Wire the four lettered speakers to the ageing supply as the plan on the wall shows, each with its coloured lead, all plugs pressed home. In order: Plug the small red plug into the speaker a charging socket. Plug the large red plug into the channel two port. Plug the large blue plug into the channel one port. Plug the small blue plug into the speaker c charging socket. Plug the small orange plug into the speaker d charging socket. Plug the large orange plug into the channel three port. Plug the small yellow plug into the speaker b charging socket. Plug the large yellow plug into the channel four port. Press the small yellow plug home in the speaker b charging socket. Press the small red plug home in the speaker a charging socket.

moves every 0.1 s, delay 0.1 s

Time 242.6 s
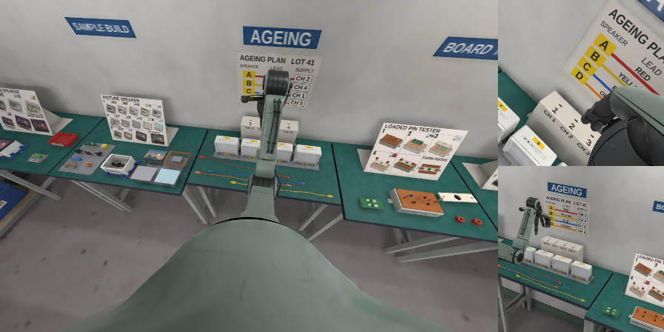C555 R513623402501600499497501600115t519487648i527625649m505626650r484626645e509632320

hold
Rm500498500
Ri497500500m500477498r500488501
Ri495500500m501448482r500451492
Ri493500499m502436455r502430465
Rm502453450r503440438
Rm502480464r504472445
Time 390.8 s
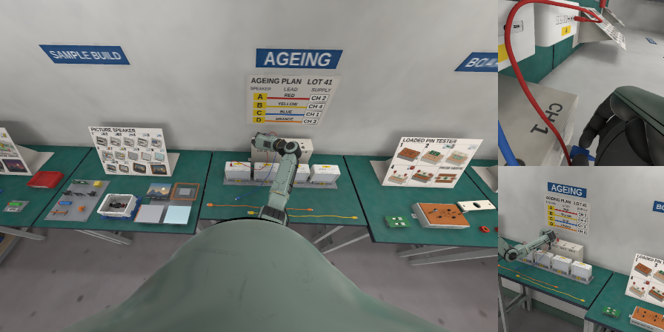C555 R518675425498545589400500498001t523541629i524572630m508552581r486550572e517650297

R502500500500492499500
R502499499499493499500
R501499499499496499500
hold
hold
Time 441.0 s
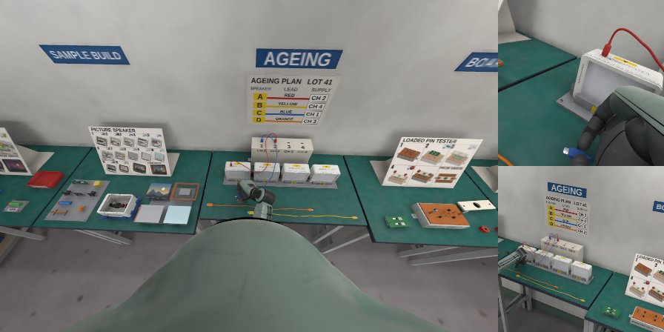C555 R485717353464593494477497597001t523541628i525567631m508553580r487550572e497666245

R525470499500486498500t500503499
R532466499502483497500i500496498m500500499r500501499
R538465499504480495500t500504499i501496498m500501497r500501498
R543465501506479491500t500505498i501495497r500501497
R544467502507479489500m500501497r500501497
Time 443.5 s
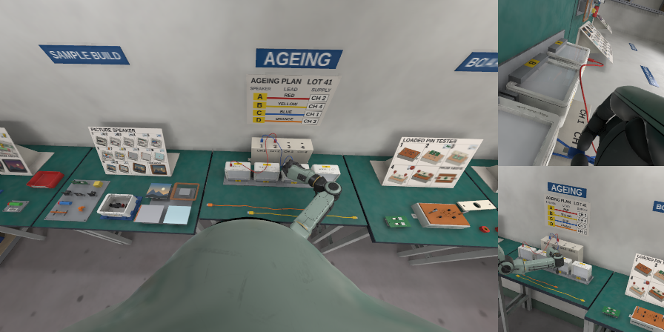C555 R557687386499534594400491502000t523541629i525567631m508553579r487550570e527657274

R500500500r500499502
hold
hold
R500502500
R500504501499501500500
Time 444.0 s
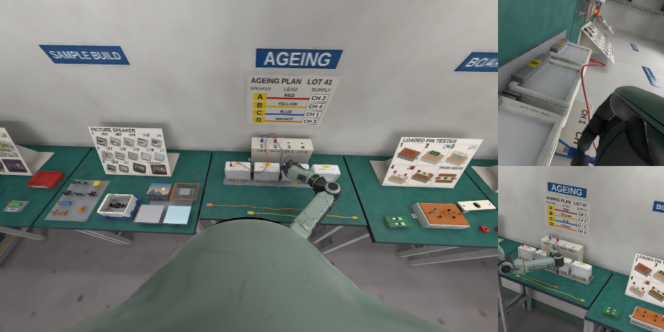C555 R557687386499534594400492502000t523541629i524567632m508553580r487550572e527657274

R501505501
R500506500499500499500
hold
hold
hold
R500500500500499500500
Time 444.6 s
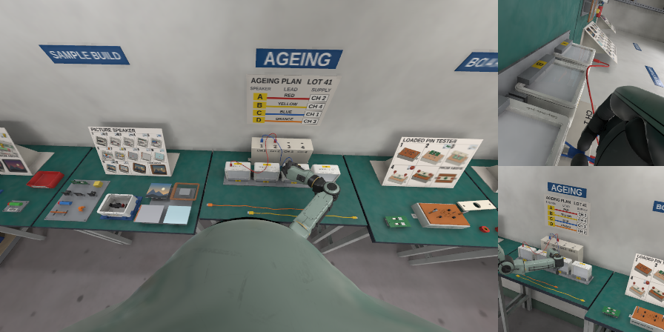C555 R557689386500535594400493503000t523541629i524567632m508553581r487550572e527657275

R501500500500497500500
R501500500500496500500
R500501500
R500502501
hold
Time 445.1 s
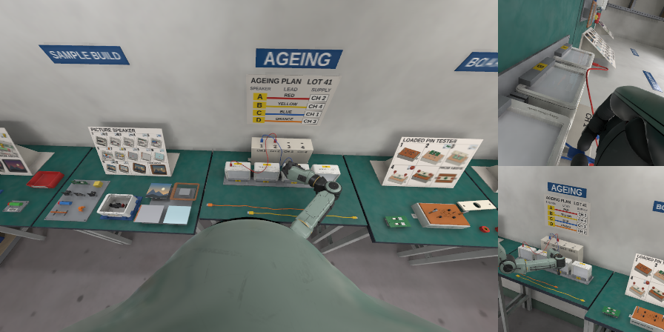C555 R557690386496535593400493498000t523541629i524567632m508553581r487550572e529656276

R499501500
R500502500
R500502500
R500499500i501496498
hold
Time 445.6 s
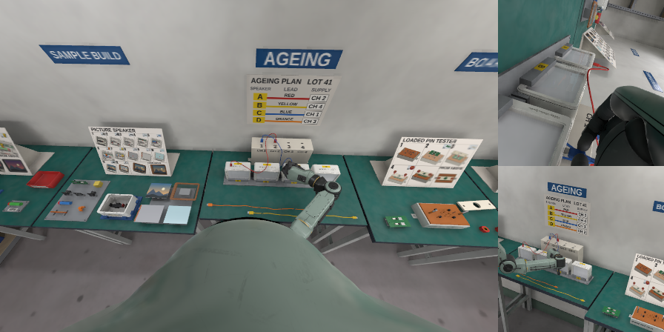C555 R557690387496535593400493498000t523541629i524567632m508553581r487550572e529656277

Rt500503499
hold
R500500500
hold
R500499500
R500498500
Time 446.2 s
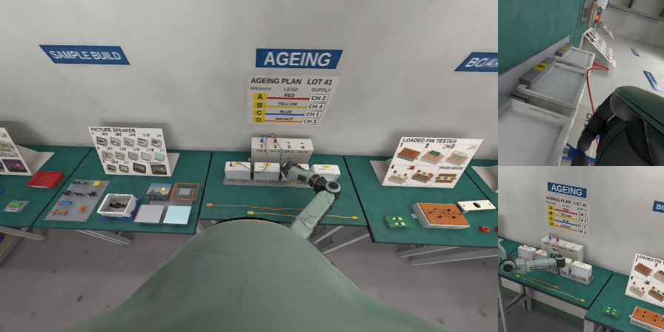C555 R557690387496535593400493498000t523541629i525567632m508553581r487550572e529656277

R500498500
R499498500
R499499500
R499501499
hold
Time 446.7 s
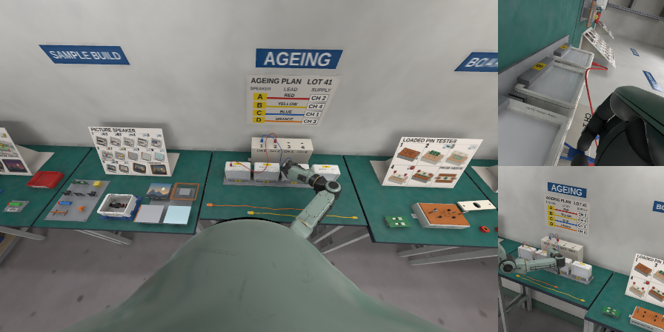C555 R557689387496535593400493498000t523541629i525567632m508553581r487550572e529656276

R500501500
R500501500
hold
R500501500
R500502500
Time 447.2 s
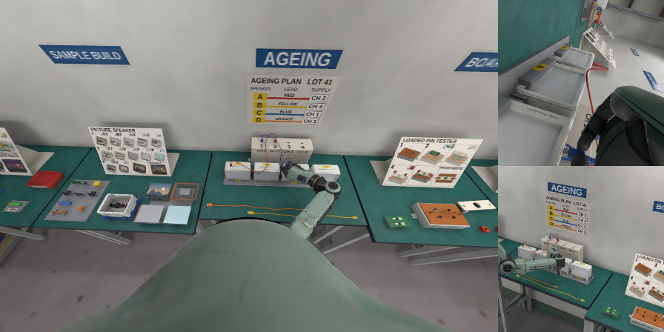C555 R557690386496535593400493498000t523541629i525567632m508553581r487550572e529656276

hold
R500500500
hold
hold
hold
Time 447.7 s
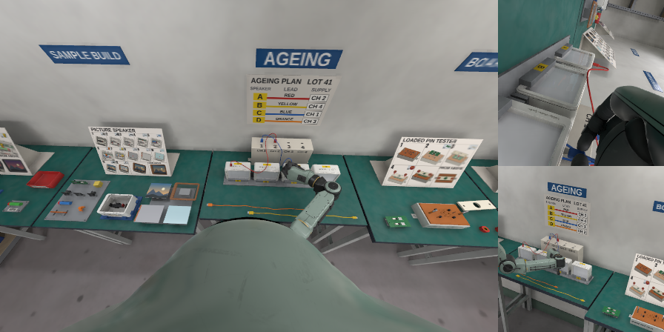C555 R557690387496535593400493498000t523541629i525567632m508553581r487550572e529656276

hold
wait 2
R500501500t501504498i501495497
R500501500500498500500t501506497i501494496m500500498r500501498
R501502500500496500500i501493496m500501497r500501497
R502502501500494500500
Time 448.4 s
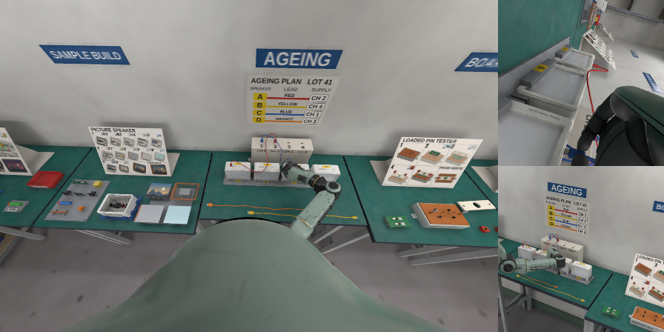C555 R557690387494535593400493496000t523541629i525567631m508553580r486550571e530655277

R501502501499494500500t501507497i501492496m500501497r500501498
R500502501499500500500t502508497i502491496r500501498
R498503500500508500500t502510496i502490494
R497503500500512500500t502511495i502488493
R498503500500512500500t502512495i502487493
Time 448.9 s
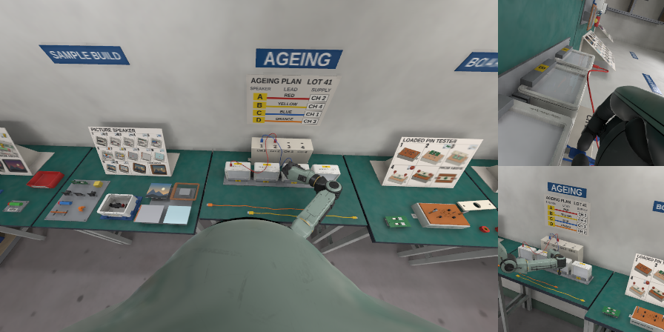C555 R557690387494535593400493496000t522542629i525567632m509554576r486551568e530655278

R499503500500504500500t503513494i503486492
R500502500500497500500
R501503500500495501500
R501503500500495501500
hold
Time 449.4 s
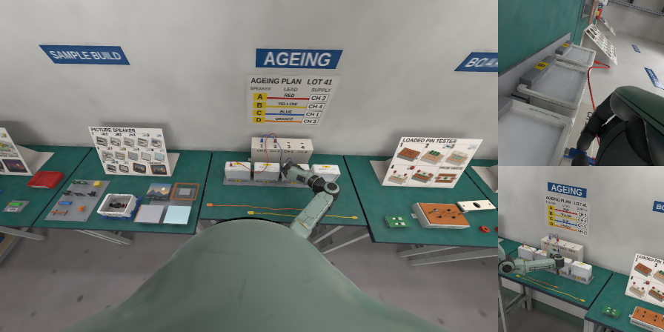C555 R557690387497535594400492500000t522542629i525567632m509554576r486551567e528656276

hold
hold
R500501500
R500499501
R500498501
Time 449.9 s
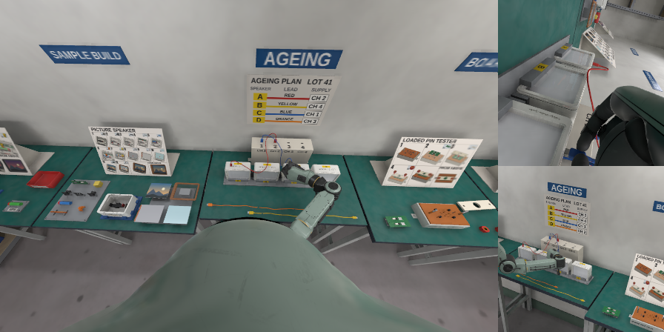C555 R557690387496535593400492499000t522542629i525567632m509554576r486551567e529656277

R499497501t503511495i502488493
R499498501t503508496i501492495m500500499
R499499501t502506497i500493496
hold
hold
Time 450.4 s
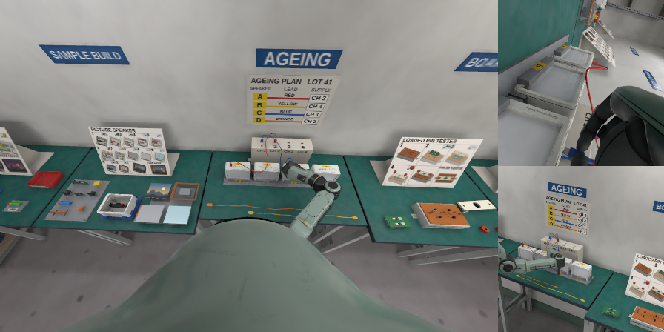C555 R557689387496535593400492499000t523541629i525566631m509554575r486551567e529656277

Ri501494496
R500500500
hold
hold
R500501500
hold
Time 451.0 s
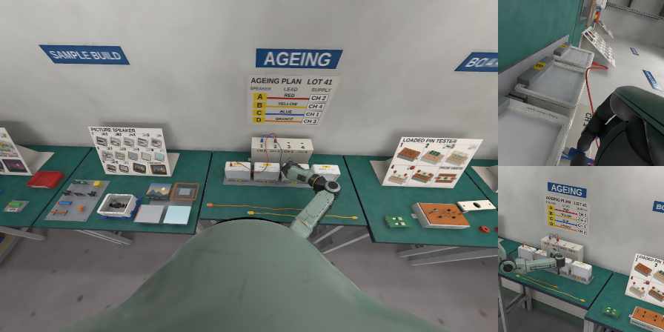C555 R557690387496535593400492499000t524541629i525566631m509554575r486551567e529656277

R500501500
R500501500
R500501500
R500501500
hold
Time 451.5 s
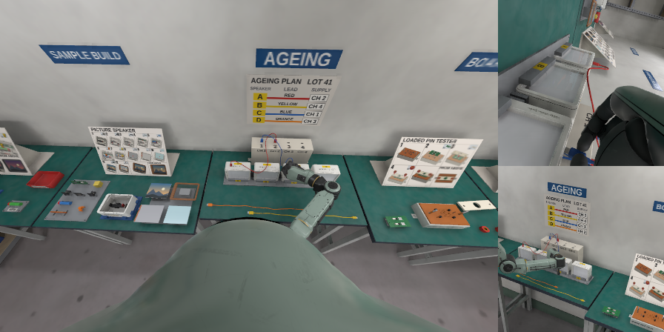C555 R557690387496535593400492499000t524541629i525566631m509554575r486551567e529656277

R500500500
hold
hold
hold
hold
hold
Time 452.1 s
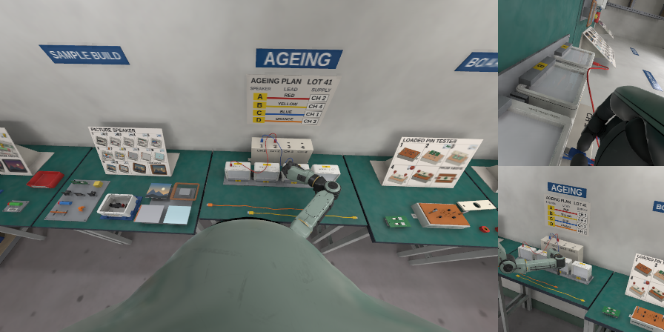C555 R557690387496535593400492499000t524541629i525567631m509554575r486551567e529656277

hold
R500499500
R499498500
R500498499
R501499498
R501499498
R501500498
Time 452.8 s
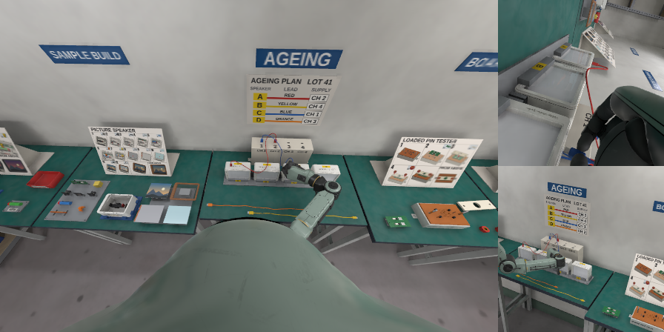C555 R557690387496535593400492499000t524541629i525566631m509554575r486551567e529656276

hold
hold
R500501500
hold
R500501500
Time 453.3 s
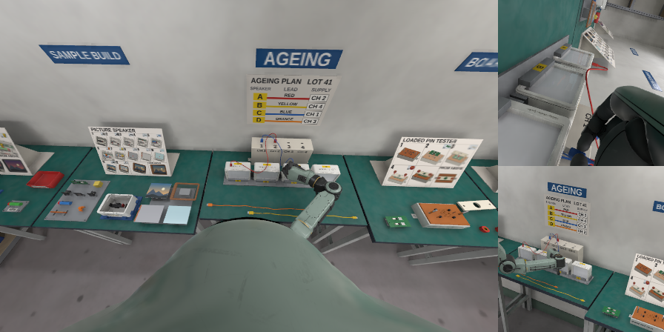C555 R557690386496535593400492499000t524541629i525566631m509554575r486551567e529656276

hold
R500501500
R499501500
R499502500
R500502500
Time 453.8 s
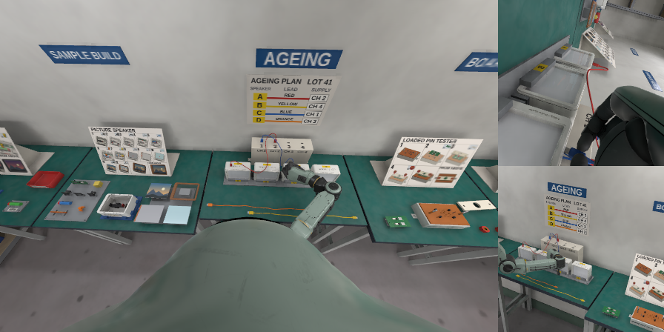C555 R557690386496535593400492499000t524541629i525566631m509554575r486551567e529656276

R500500500t501508496i501493496m500500501
Rt501509496i501492496
hold
hold
hold
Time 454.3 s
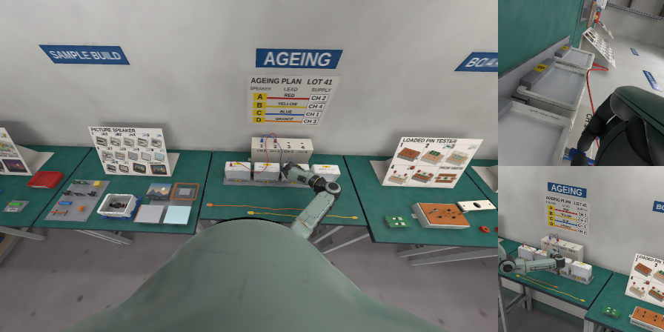C555 R557690386496535593400492499000t523541629i525567631m509554576r486551567e529656276

hold
R500494500t501507497i501494497
R500487501
R499481501
R499477501
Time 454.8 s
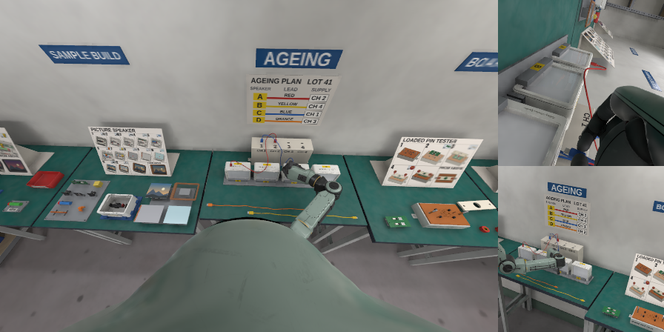C555 R557688386496535593400492499000t523541629i524567632m509554576r486551567e529656276

R500477500
R500480500
R500489500
hold
hold
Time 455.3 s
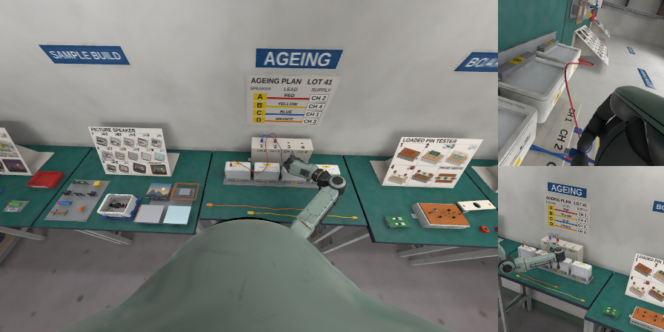C555 R557677386496536593400492499000t523541629i524567632m509554576r486551567e528656276

R500506500502500499500
R500513500503500498500
R500518500503500498500
R500520501503500498500
R500518501502500498500
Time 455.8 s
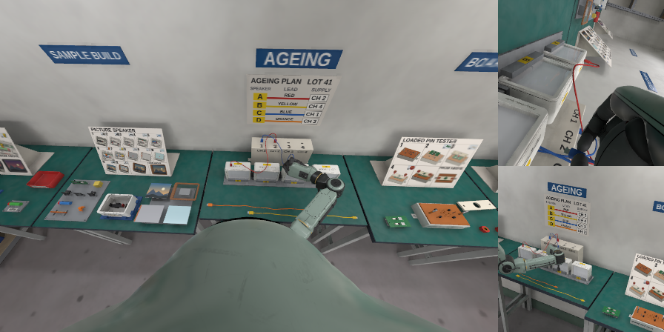C555 R557682387497532595400494498000t523541629i524567632m509554576r486551567e528656275

R500515500501500498500
R500511499
R500507499
R500503500
hold
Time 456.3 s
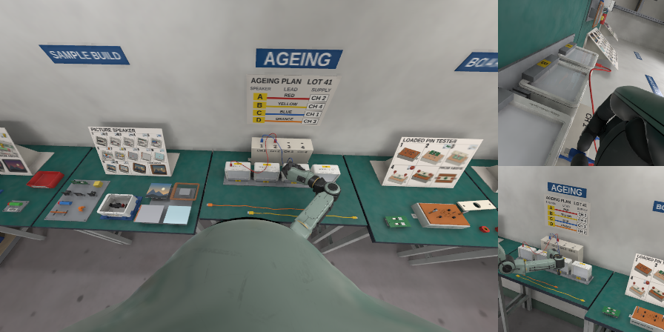C555 R557689387497530595400497498000t523541629i524567632m509554576r486551567e528656276

hold
R499500500
hold
R498500500
hold
R500501501
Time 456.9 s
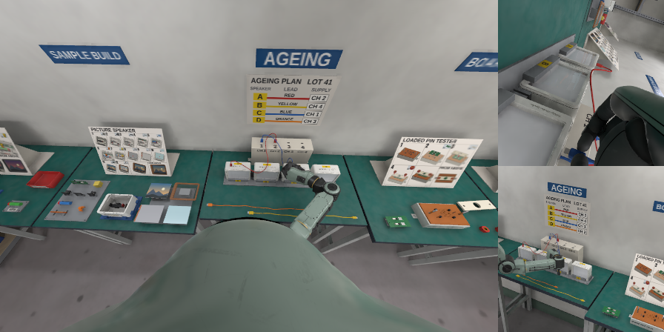C555 R557690387497530595400497498000t523541629i524567632m509554576r486551567e528656275

R500501501
R500501500
hold
R500501499
R500502500
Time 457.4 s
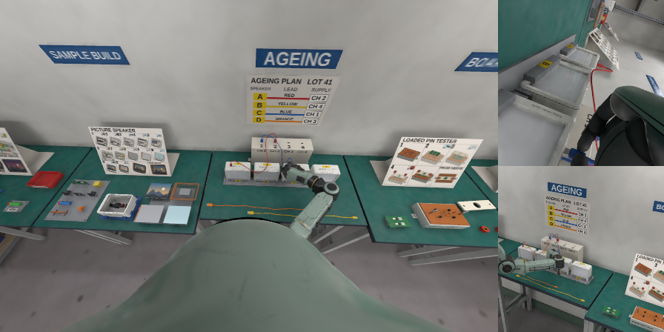C555 R556690387497530595400497498000t523541629i524567632m509554576r486551567e528656276

R500502500
R500500500i501492496
Rt501508497
hold
hold
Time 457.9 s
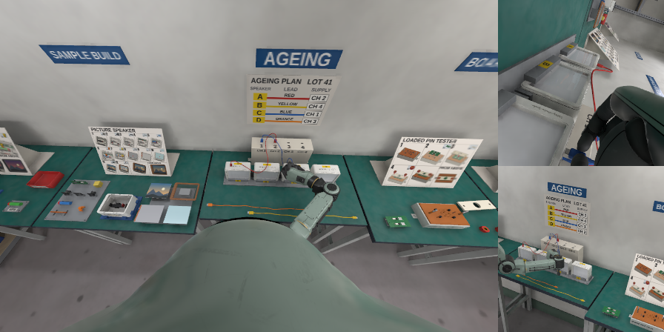C555 R557690387497530595400497498000t523541629i524567632m509554576r486551567e528656276

Rt501508496
hold
Rt501507497i501493496
R500498500
hold
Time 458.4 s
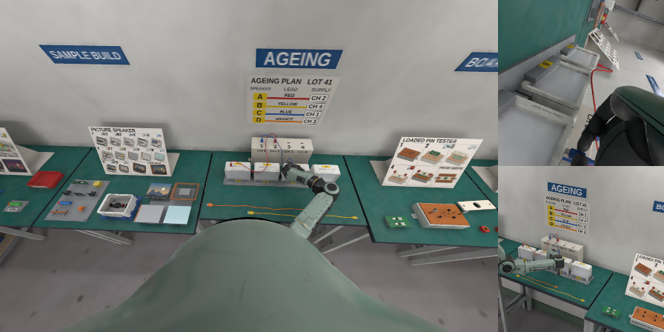C555 R557690387497530595400497498000t523541629i524567632m509554576r486551567e528656276

R500498499
hold
R500499498
hold
hold
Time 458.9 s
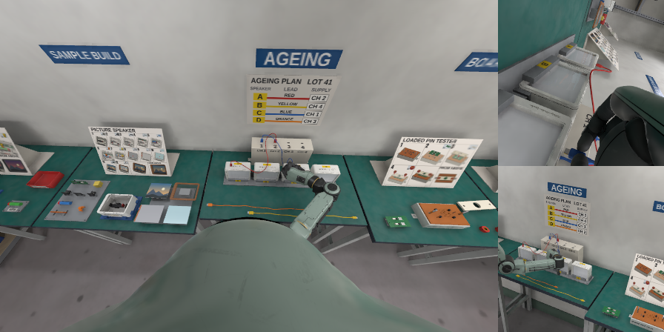C555 R557689386497530595400497498000t523541629i524567632m509554576r486551567e528657275

R500500500
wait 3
R501500499
hold
hold
R500501500
hold
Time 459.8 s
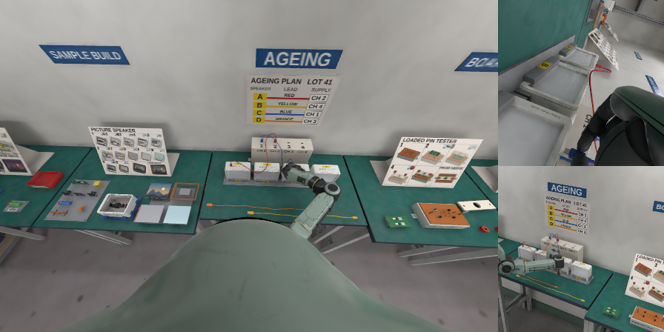C555 R557690386497530595400497498000t523541629i524567632m509554576r486551567e528657275

R500501500
R500501500
R500501500
R500501500
R499502500
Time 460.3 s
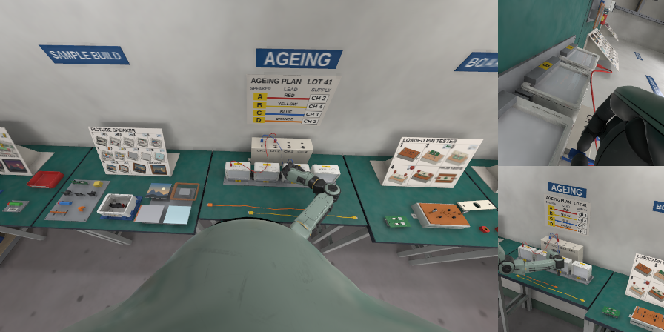C555 R557690386497530595400497498000t523541629i524567632m509554576r486551567e528657275

hold
R500500500
Rt502508496i502492495
hold
hold
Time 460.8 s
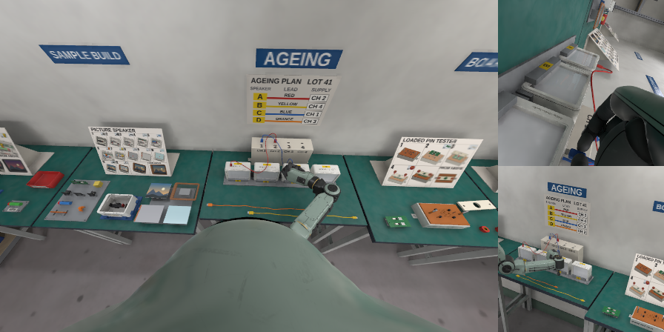C555 R557690386497530595400497498000t523541629i525567632m509554576r486551567e528657275

hold
hold
R499501500t501507497i501493496
hold
R500501500500497500500
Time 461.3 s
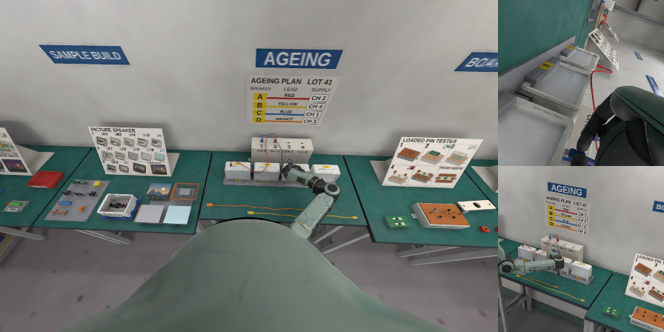C555 R557690386497530595400497498000t523542629i525567632m509554576r486551567e528657275

R501501500500494500500t501508496i501492495
R501501501500493500500t501507497i501493496
R501501501500495500500
R500501500500502500500
R498501500500510500500t502508496i502492495
